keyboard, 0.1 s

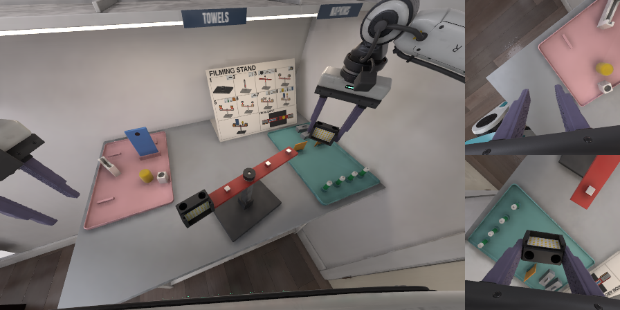R 274 297 362, 6 99 9, -83 0 56, 65. L -352 301 133, 0 100 0, 14 0 99, 45. Base. Head -3 48. Camera 1358, 0 74 67, 100 0 0

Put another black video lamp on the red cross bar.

R> a5 r2 s2 q3 x10
